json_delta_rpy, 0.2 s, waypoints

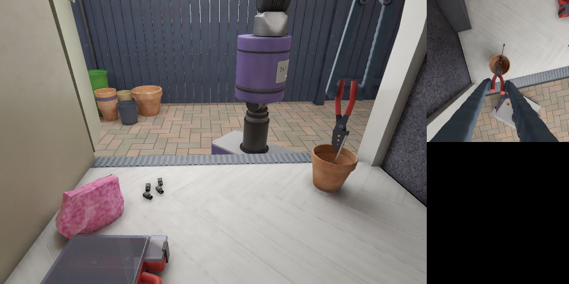R 562 -377 825, -4 6 -100, -91 -42 1, 57. Camera 758 -1225 1043, -60 64 -47, 73 68 0

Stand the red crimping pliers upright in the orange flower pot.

{"arm": {"position": {"x": -1.3, "y": 1.1, "z": -40.0}, "rotation": {"roll": 0.5, "pitch": 0.0, "yaw": 0.0}, "grip": 0.27}}
